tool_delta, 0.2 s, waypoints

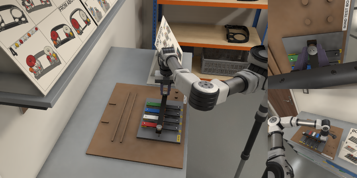R 144 830 1066, 0 100 0, 100 0 -8, 23. Base. Camera 915, -1 60 80, 100 2 0

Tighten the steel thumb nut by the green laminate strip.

R500500500500500522489 B500500500
